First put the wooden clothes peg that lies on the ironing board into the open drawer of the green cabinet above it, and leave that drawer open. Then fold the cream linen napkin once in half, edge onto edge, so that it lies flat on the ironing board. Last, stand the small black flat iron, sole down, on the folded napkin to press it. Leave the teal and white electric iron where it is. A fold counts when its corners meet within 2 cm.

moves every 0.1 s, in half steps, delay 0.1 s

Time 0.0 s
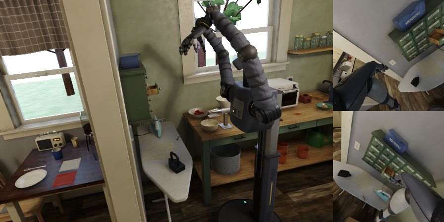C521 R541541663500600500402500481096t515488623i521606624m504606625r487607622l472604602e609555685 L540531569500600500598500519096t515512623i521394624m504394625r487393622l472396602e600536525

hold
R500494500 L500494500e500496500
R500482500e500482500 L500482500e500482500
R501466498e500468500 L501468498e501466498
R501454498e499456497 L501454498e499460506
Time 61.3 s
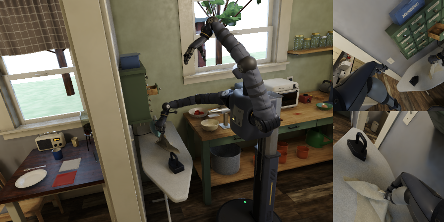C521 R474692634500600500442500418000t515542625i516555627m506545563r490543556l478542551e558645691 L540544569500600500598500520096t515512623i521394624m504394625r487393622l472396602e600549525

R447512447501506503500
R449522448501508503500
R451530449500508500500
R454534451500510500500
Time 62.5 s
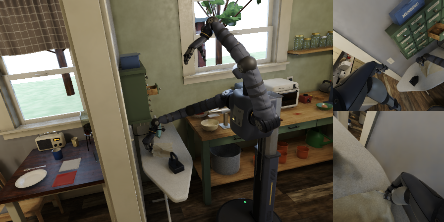C521 R448714607501600500431500428000t515542625i516555626m506545563r490543556l478542551e535657658 L540544569500600500598500519096t515512623i521394624m504394625r487393622l472396602e600549525

R493514490
hold
R500500500
hold
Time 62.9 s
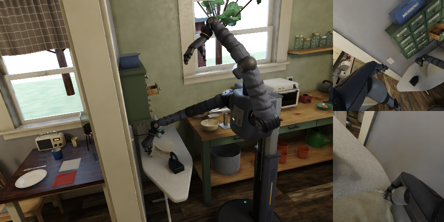C521 R447717605500600501430501428000t515542625i516555626m506545563r490543556l478542551e534658654 L540544569500600500598500519096t515512623i521394624m504394625r487393622l472396602e600549525

R501496498499502502500e499494506
R510482493499506502500e504488521
R520464489500514500500
R533454486500522500500
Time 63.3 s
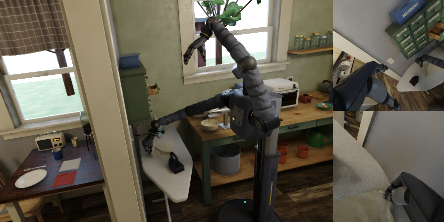C521 R448714604499600500428500431000t515542625i516555626m506545563r490543556l478542551e535657656 L540544568500600500598500519096t515512623i521394624m504394625r487393622l472396602e600549525

R540452485500530500500
R545458483500534500500
R545468483499538497500
R543480487499540497500
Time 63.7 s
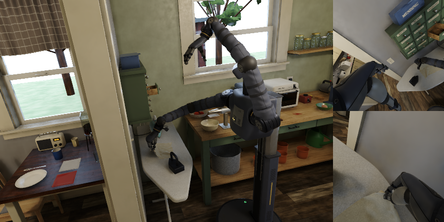C521 R457705601499600501414499448000t515542625i516555626m506545563r490543556l478542551e538654665 L541544569500600500598500519096t515512623i521394624m504394625r487393622l472396602e600549525

R542490490501540498500
R542500490500538500500
R540508494500538500500
R539516496500540500500
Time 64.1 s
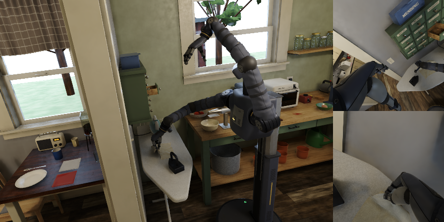C521 R466703599499600500403499475000t515542625i516555626m506545563r490543556l478542551e540654668 L540544568500600500598500519096t515512623i521394624m504394625r487393622l472396602e600549525

R537522495501540498500
R537532497501540498500
R534542498500538500500e502524486
R531548499500530500500
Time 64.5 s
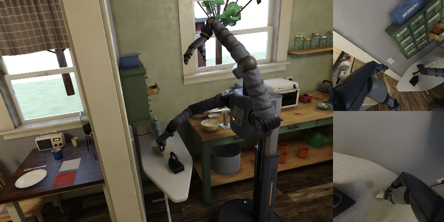C521 R474709598500600500400500505000t515542626i516555626m506545563r490543556l478542551e541659667 L540544569500600500598500519096t515512623i521394624m504394625r487393622l472396602e600549525

R527548499500522500500
R522542499501514498500
R515532500
R506518501
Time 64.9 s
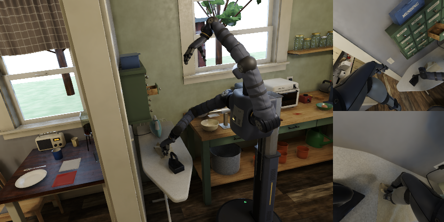C521 R479718598500600500402500520000t515542626i516554626m506545563r490543556l478542551e543665664 L540544569500600500598500520096t515512623i521394624m504394625r487393622l472396602e600549525

R502506501500500500500
hold
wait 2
Rt501507497i502490496m500500502r500499502l500499501
Rt500494499i500503499m500499506r500498506l501499503
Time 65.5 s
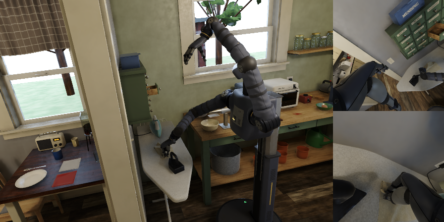C521 R480720598500600500402500520000t515542626i516554626m506545563r490543556l478542551e543666664 L540544569500600500598500519096t515512623i521394624m504394625r487393622l472396602e600549525

Rt500486499i499512499m500497509r500497507l501497506
Rt500485499i499514499m500499509r500499507l501498507
hold
Rt500495500i499504500r500501503
